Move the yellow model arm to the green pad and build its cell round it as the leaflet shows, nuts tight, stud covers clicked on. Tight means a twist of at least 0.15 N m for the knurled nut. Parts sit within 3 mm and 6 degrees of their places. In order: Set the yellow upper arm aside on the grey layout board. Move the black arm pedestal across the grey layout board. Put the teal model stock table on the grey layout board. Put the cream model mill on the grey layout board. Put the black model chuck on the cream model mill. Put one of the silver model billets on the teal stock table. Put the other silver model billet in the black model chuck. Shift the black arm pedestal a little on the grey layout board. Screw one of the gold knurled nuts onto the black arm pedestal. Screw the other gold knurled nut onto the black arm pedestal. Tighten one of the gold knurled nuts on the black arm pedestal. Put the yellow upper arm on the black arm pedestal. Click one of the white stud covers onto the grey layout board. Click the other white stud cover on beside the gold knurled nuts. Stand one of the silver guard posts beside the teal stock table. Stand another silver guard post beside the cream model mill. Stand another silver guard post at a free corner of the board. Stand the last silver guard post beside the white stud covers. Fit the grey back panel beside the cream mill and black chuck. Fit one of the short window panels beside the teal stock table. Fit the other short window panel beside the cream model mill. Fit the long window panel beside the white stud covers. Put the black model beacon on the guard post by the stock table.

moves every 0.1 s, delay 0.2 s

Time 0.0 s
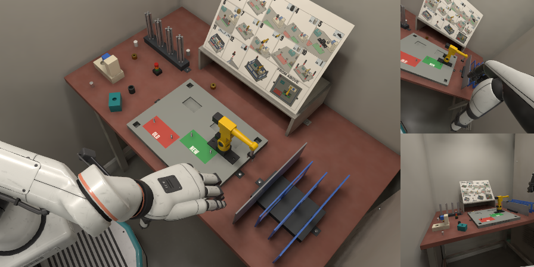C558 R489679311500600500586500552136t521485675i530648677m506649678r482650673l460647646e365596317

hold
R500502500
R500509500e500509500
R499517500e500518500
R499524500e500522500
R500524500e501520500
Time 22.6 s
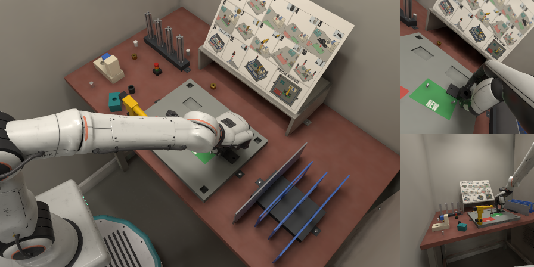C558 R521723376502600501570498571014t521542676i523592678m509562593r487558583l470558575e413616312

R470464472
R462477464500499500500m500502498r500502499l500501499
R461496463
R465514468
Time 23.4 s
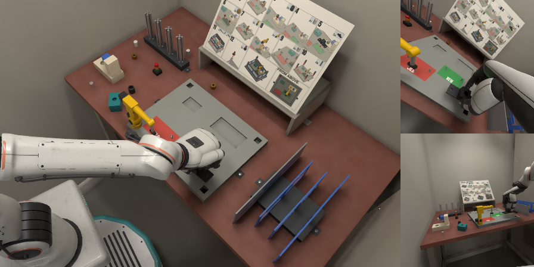C558 R498718355503600502570497572015t521542676i523592678m509564589r486561580l469560573e386614301

hold
hold
hold
hold
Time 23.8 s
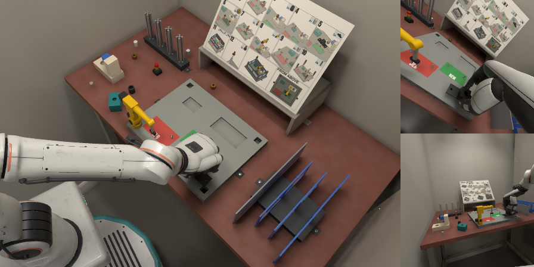C558 R498720355502600501569498572015t521542676i523592678m509564589r485561580l469560573e387614302

Rt504529491
hold
hold
R500500499
R500502499500501500500
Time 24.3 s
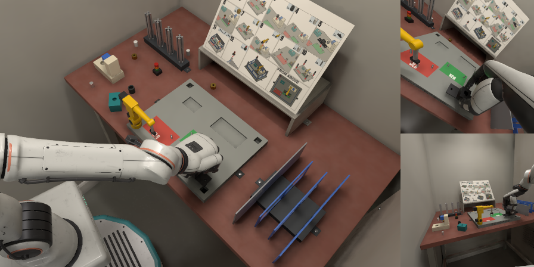C558 R498720355502600501569498572015t522542676i523592678m509564589r485561580l469560573e387614302

R500504499
R500504500500501499500
R500504500
R500503500500501499500
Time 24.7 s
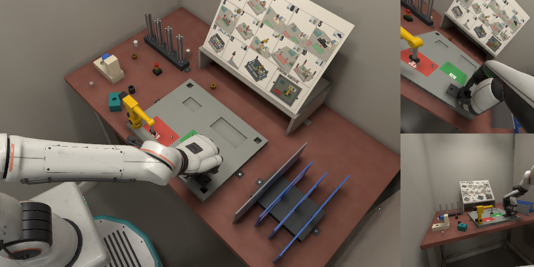C558 R498722355502600501570498571015t522542676i523592678m509564589r485561580l469560573e388614302

R500504499
R500504499
R500504500
hold
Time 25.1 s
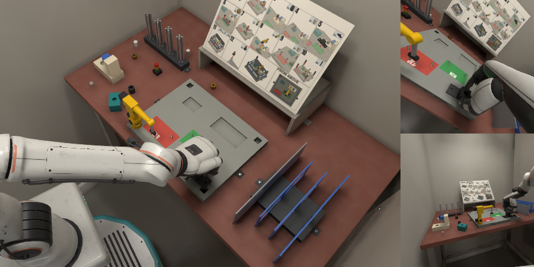C558 R498725355503600501571497570015t522541676i523592678m509564589r485561580l469560573e389614302

R500498499
R499498499
hold
hold
R500499500
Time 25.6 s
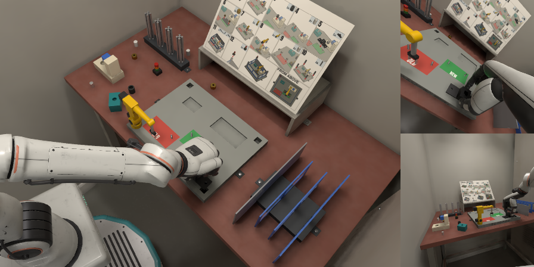C558 R498725355503600501571497570015t522542676i523592678m509564589r485561580l469560573e389614302

hold
R500500500t504526492i503475492
R500499500t502511497i501489497
Rt500499500i500501500
Rt500499500
R499499499t500499500i501502500
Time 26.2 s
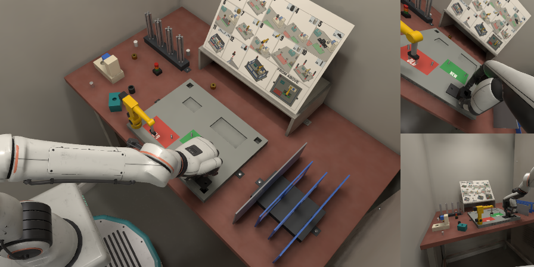C558 R499725355503600501571497570019t522539677i522594678m509564589r485561580l469560573e389614302

R499499499t500498500i500502500
Rt500495500i500504500m500500501r500500501l500500501
R500498500t499491500i499509500m500499507r500500504l500500504
R500496500i499507500m500499508r500499506l501497507
R500486500500501500500i499504500m500500508r500497510l502495506
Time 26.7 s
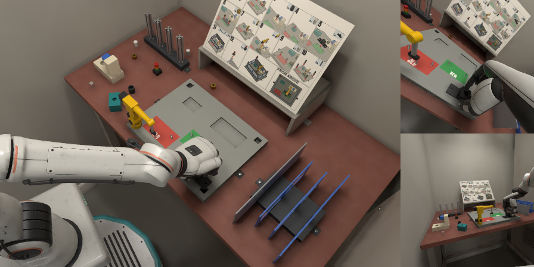C558 R498725355503600501571497570023t522536677i523597678m509564589r485561580l468560573e388614302

R499473500t500499500m500500508l501496505
R494458505499502499500m500499507r500499503l501498504
R487448513498505499500m500498506r500500503
R478451522498507498500r500500503l501500502
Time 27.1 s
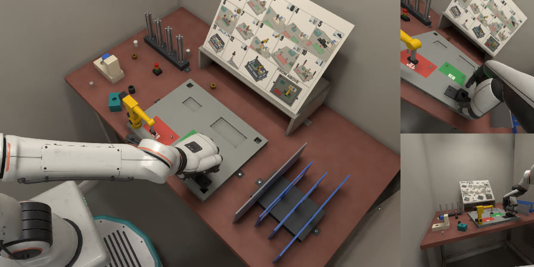C558 R498714356504600501572497569031t521530677i522603678m509563602r486558590l469555581e382614300

R471461528497507498500l501501502
R468471532497507499500r500499502l500501502
R467477534497507499500m499500501
R465480536497507499500
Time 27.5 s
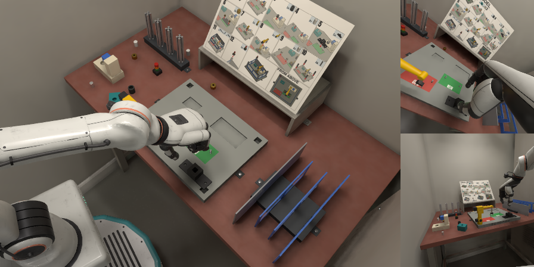C558 R486696367507600496579497561031t521530677i522603678m509561605r486558593l470555584e373617290

R464483537497507499500
R463487537497508499500
R462492538497508499500
R461496540497509500500
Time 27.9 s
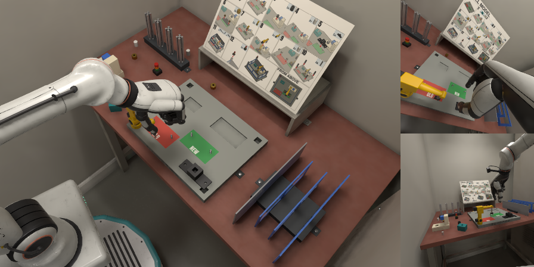C558 R471689382509599491586497551031t521530677i522603678m508561605r486557594l469556585e379617283

R458501543496509500500
R456508545495509500500
R454515546495510500500
R456522544496510501500
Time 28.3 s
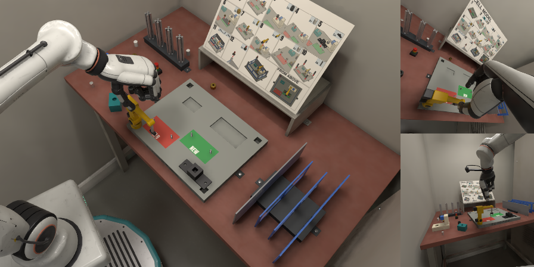C558 R453689400510598485593496538031t521530677i522603678m508561605r486557594l469556585e391614294

R458528542496509501500
R461535538496508501500
R465541533496508501500
R475546524497506501500
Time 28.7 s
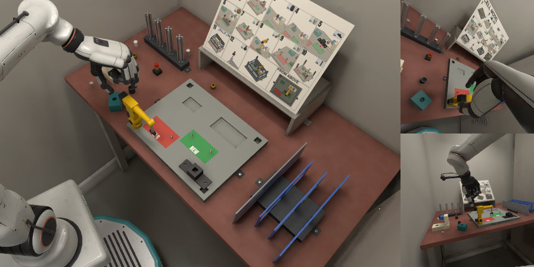C558 R437697417509597479597497525031t521530677i522603678m508561605r486557594l469556585e394615319

R486545513498504502500
R493536505499503502500
R498526501
R500512499
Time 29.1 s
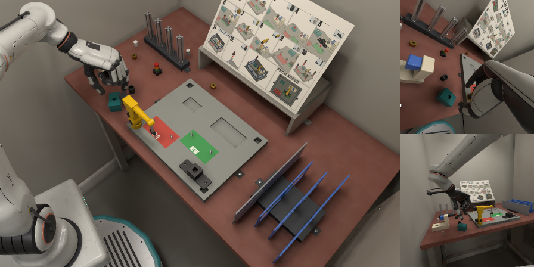C558 R427718426506596473599498516031t521530677i522603678m508561605r486557594l469556585e393619336

hold
hold
hold
hold
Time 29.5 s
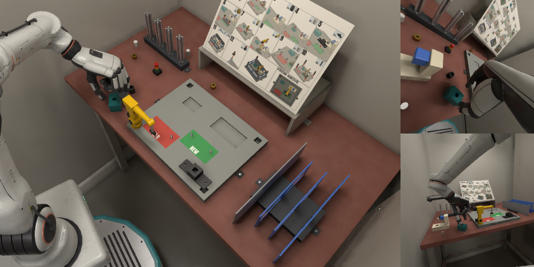C558 R427721426506596474599498516031t521530677i522603678m508561605r486557594l469556585e393620337

hold
R501500498
hold
hold
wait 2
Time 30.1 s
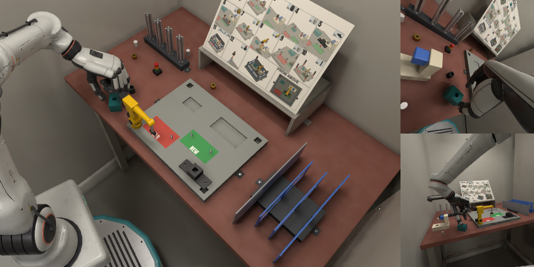C558 R427721426506596474599499516031t521530677i522603678m508561605r486557594l469556585e393620336

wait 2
R498509503501503500500
R495520506501505501500
R496524505501504501500
R499520501
R500512498
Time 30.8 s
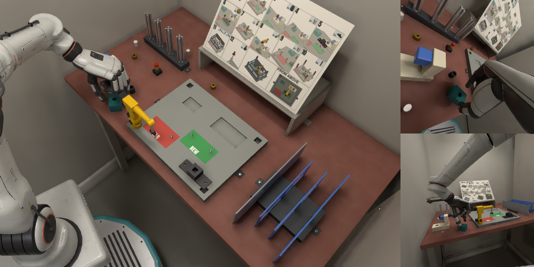C558 R426727428504596474599499511031t521530677i522603678m508561605r486557594l469556585e393622342

hold
hold
hold
Rt500503500i500496500
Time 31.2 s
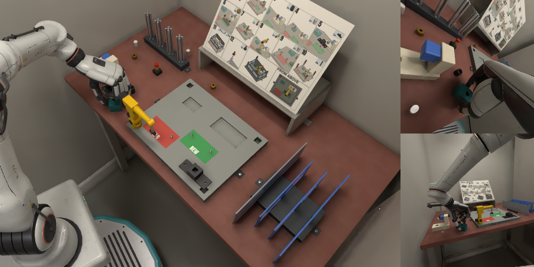C558 R426731428503597475599499511031t521530677i522603678m508561605r486557594l469556585e393622343

Rt500509500i500491500
Rt500512500i500487500
Rt500511500i500487500
Rt500501499i500497499
Rt501510497i501488496m500500497r500500497l501500498
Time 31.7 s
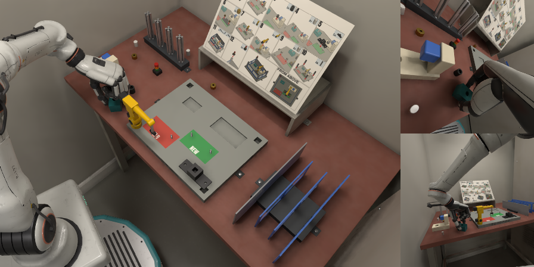C558 R426731428503597475599499511019t521538677i522596679m508561605r486557594l469556585e393622343

Rt502521493i503478492m501500495r500500496l501501496
Rt503528492i504474492r500500496
Ri504475492m500500495r500500496l501501496
Rt503528492i504474492m500500495r500500496l501501497
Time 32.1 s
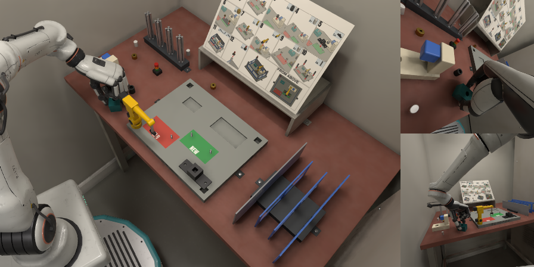C558 R426732428503597475599499511018t521538676i522593678m509562601r486557590l470556581e393622343

Rr500501496l501501497
Rm500500496r500501496l500501497
R500497499m500500496r500501496l500501497
R500489499500499500500
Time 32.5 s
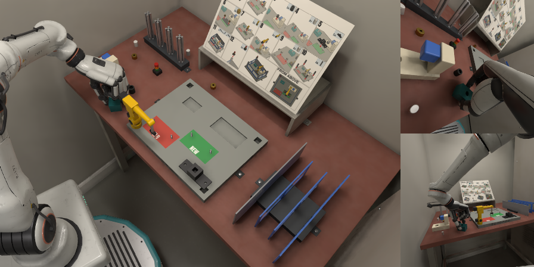C558 R426732428503597475599499511018t521538676i522593678m509562596r486558586l470558577e393622343

R502478499500498500500m500500496r500501496l500501497
R509465499500494500500
R518458498500491500500m500501497r499501497l500501497
R535465497500488500500
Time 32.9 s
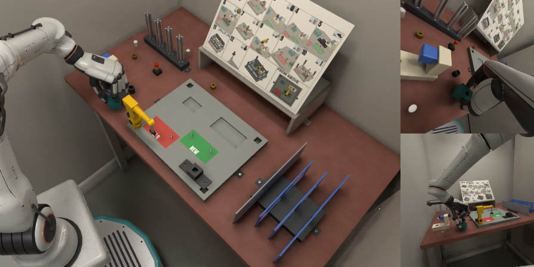C558 R427725428504597475599499513018t521538676i522593678m509562592r486558582l469559574e393620338

R551478496500486500500m500502499r499502499
R559492495500485500500
R560500495501483500500
R561503495501483500500
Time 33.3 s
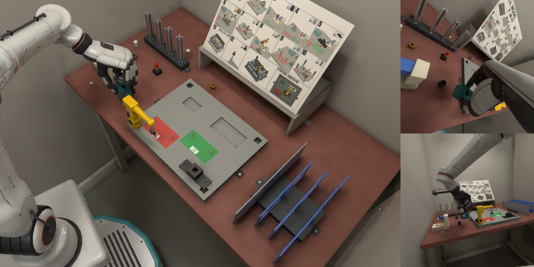C558 R444713427508597476595500532019t521538676i522593678m509563589r485560580l469559572e398617329

R561503495501483499500
R562503495502484499500
R561504494502485499500
R554508495502488499500
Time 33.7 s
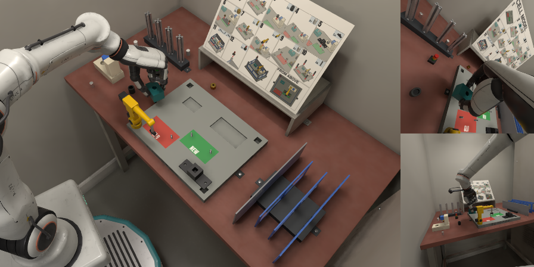C558 R474714425514597478582501557019t521538676i522593678m509564589r485560580l469559572e403617326

R546512496502490498500
R529516497502494498500
R512516498502497499500
R503511498
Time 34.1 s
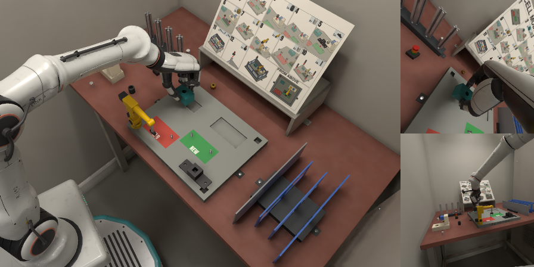C558 R493718424517597481573501568019t521539676i522593678m509564589r485560580l469559572e410618328

hold
hold
hold
hold
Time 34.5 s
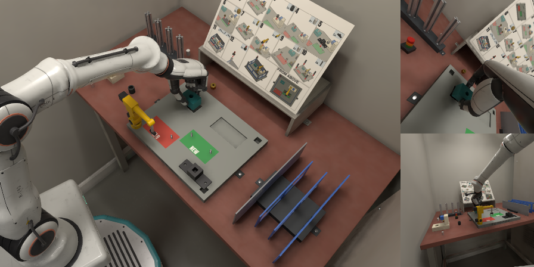C558 R495722424518597482572499569019t521539676i522593678m509564589r485560580l469559572e410619329

hold
hold
R502499499499502508500
R503500500499503515500
R502503501499502512500
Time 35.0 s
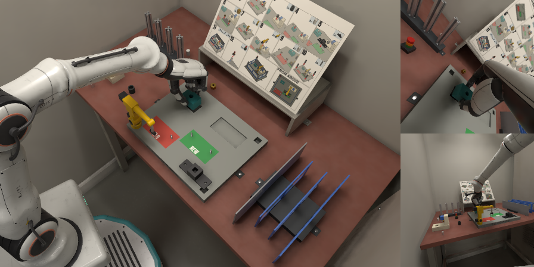C558 R494722424517597482572500569019t521538676i522593678m509564589r485560580l469559572e411619330

R500504499
R500503499
R503502498501500500500
R506501498
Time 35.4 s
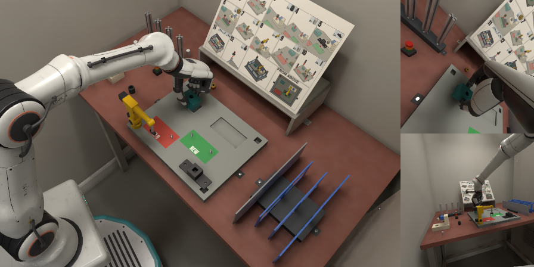C558 R495724424503598480573511567019t521539676i522593678m509564589r485560580l469559572e415621332

R508500498
R504500498501500496500
R499500498501500493500
R496501499501500491500
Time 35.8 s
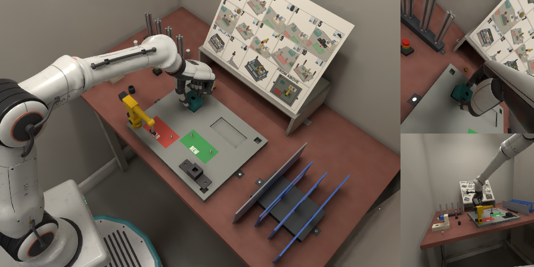C558 R497725424504598481574510567019t522538676i523592678m509564589r485560580l469559572e415621333

R495503499501500491500
R495503499501500492500
R496502499501500494500
R497501499500500496500
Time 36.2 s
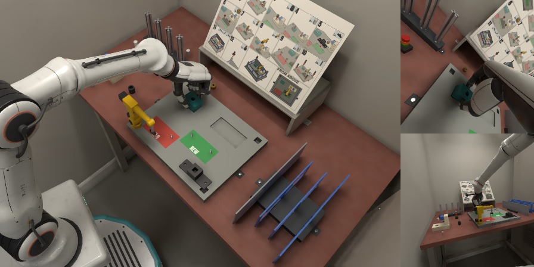C558 R496726424515597482574501567019t521538676i523593678m509564589r485560580l469559572e412620331

hold
R499500499500500500500
hold
Rt503521494i502480494
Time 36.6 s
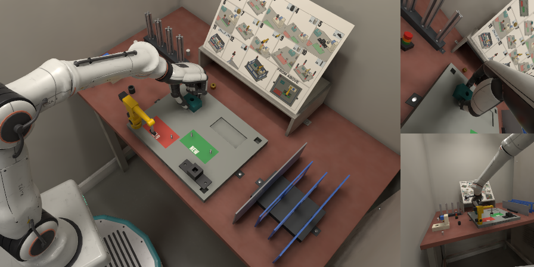C558 R495727424520596482574497567019t521538676i523593678m509564589r485560580l469559572e411619331

Rt501507499i500493499
R500499498t500499500i500501500
Ri501501500
Rt501498500i501501500
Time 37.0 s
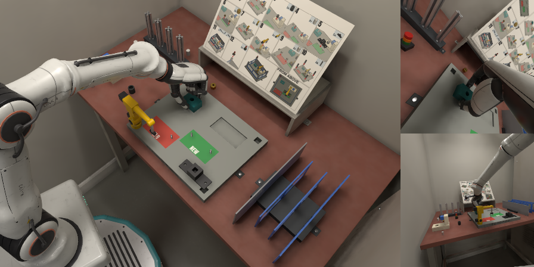C558 R495727424520596482574497567021t521537677i522595679m509564589r485560580l469559572e411619331

Rt500498500i500502500
Rt500494500i500506500m500499502r500499502l500499502
R499497499t500495500i499506499m500499508r500498506
R499494499t500497500i499504500m500497511r500498505l501497507
R500483499i499501500m500498510r500498510l501499504
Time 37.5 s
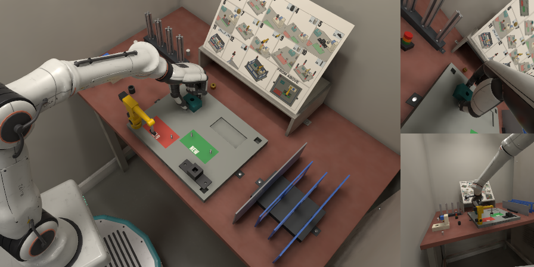C558 R495727424519596482574497567027t521533677i522599678m509563590r485560581l469559573e411619331

R497472500m499500508l501498507
R483465507501500501500m500500503r500499506l501499506
R467467516502499502500m500501503r500500503
R455474523503499503500
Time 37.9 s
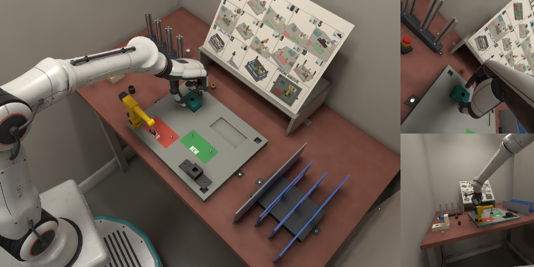C558 R494719424519597483574497567029t521531677i521602678m509561603r486557591l469556580e408618327

R448483526504499504500l501500501
R446488527504499504500
R444488528504499504500m500500501
R446489527504500505500l500500501
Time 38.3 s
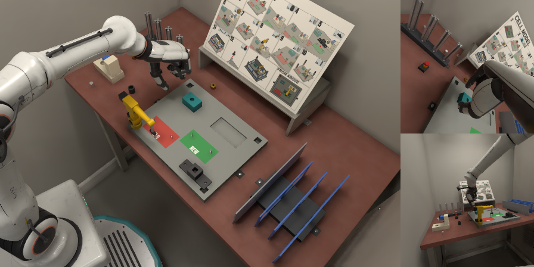C558 R474709435516598488573496568029t521531677i521602678m509562605r486557593l470556584e403617325

R445489527504499505500
R445489527505499505500
R445490526505499505500
R445490527504499505500
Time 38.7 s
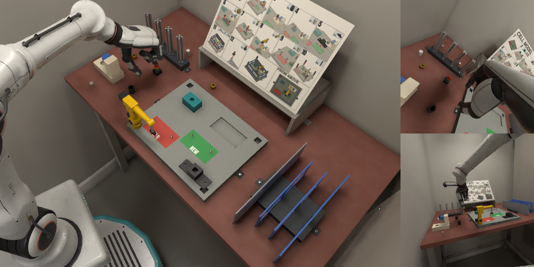C558 R447704449510599495573496568029t521531677i521602678m509561605r486557593l470556585e399617327

R447491527503499505500
R451495525503499504500
R457501521503499503500
R473509513
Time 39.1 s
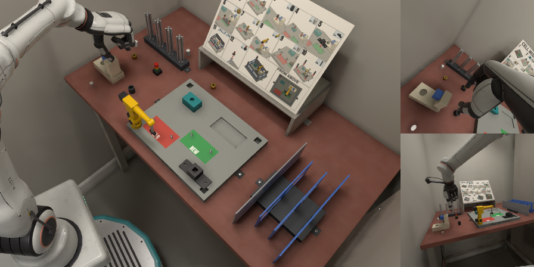C558 R426700460505600500573496569029t521531677i521602678m509561605r486557593l470556585e395618333

R487514506501500502500
R498511500
hold
hold
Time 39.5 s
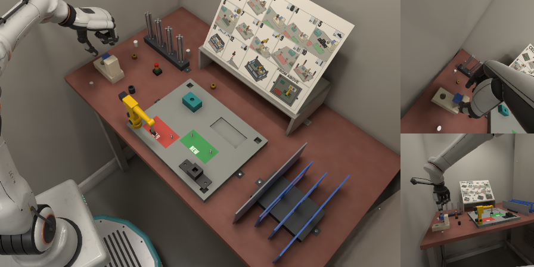C558 R416705466503600502572497569029t521531677i521602678m509561605r486557593l470556585e394620336

hold
R500499499t501503500i500496500
Rt501505500i500494500
Rt500505500
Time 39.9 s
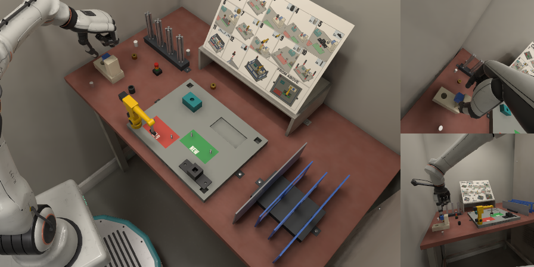C558 R416705466502600502572497569028t521532677i521601678m509561605r486557593l470556585e394620336

Rt500502500i500496499
Rt500510498i501489497m500500497r500501498l501500498
Rt500501500i500497500m499500500r500500501l501500500
Rt501507499i501493499m500500498r500500498l500500498
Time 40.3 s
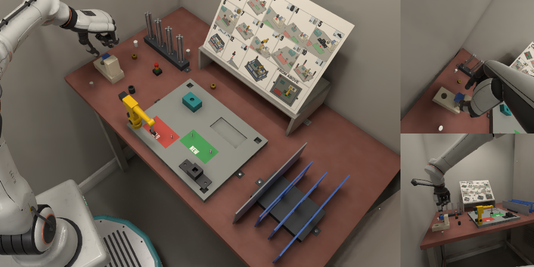C558 R416705466502600502572497569015t522540676i522591677m509561604r486557593l470556584e394620336

Rt500496501i499506501m500500502r500500501l500500501
hold
R500501499
R500507499501500500500
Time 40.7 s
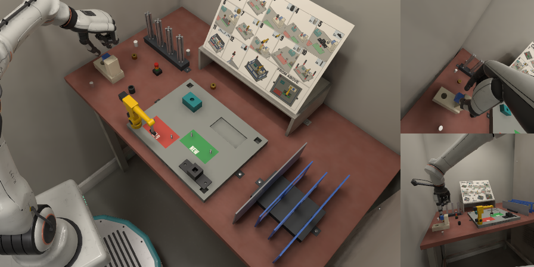C558 R416705466502600502572497569019t522538676i522595678m509561605r486557593l470556584e394620336

R500514499
R499519499
R499520499
R500517499
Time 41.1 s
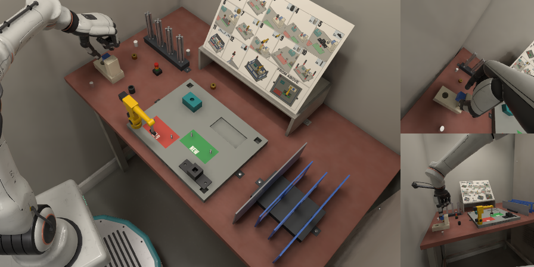C558 R416712466502600503572497569020t522538676i522596678m509561605r486557594l470556585e394620337

R501513499
R500506499
hold
hold
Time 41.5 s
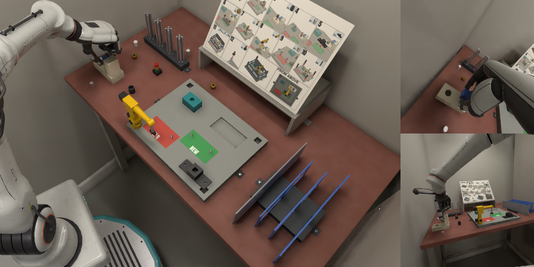C558 R416717466502600503572496569020t522538676i522596678m509561605r486557594l470556585e394621339

hold
Rt500503500i500499500
Rt500505500i500497500
Rt500505500
Rt500504500i500497500
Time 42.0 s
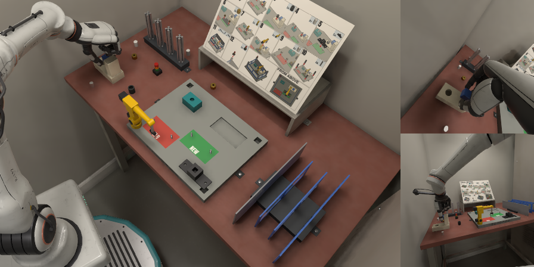C558 R416717466502600503572496569016t522541677i522594678m509561605r486557594l470556585e394621339

Rt500504500i500496500
hold
Rt500499500i500496500
Rt500501500i499500500
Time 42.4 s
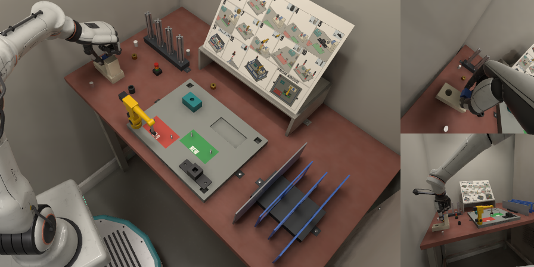C558 R416717466502600503572496569011t522544677i522591678m509561605r486557594l470556585e394621339

Rt501511497i501491497m500500498r500500498l501500498
Rt502522494i503481494m500500495r500500496l501500496
Rt502528490i504474490r500500496
Rm500500495r500500496l501501496
Rt502527491i504474491m500500495r500500496l501501496
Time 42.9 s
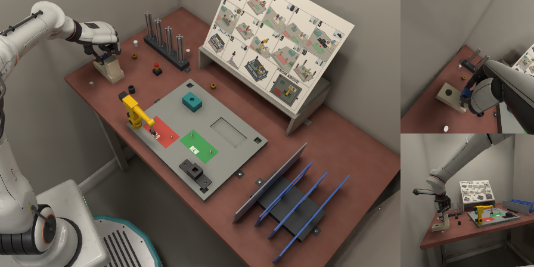C558 R416717466502600503572496569008t522546676i522589677m509562601r486557590l470556581e394621339

Rr500501496
Rm500500496r500501496l500501497
Rm500500496r500501496l500501497
R501497499
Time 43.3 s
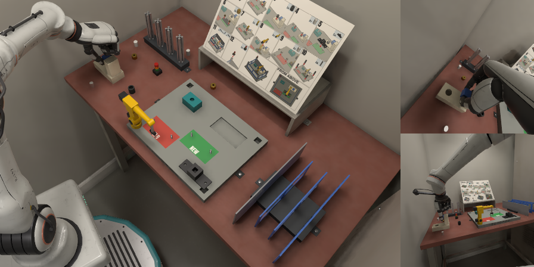C558 R416717466502600503572496569008t522546676i522589677m510562596r486558585l470557577e394621339

R502489498m500500496r499501496l500501497
R506479495
R520472486m499501497r499502498l500501498
R535471476
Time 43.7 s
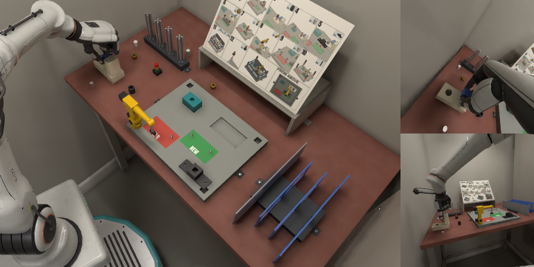C558 R418712465502600503572496569008t522546676i522589677m510562591r486558581l469559573e394620337

R546476469m500502498r500502499
R551481465500501500500
R551486465
R552487464
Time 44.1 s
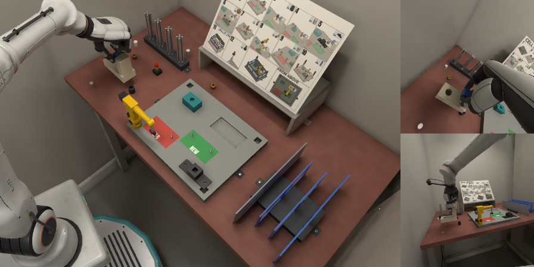C558 R435704453502600503572496569009t522546676i522589677m510564589r486560580l469559573e397616325

R552488464
R553488464
R552490465
R552492464
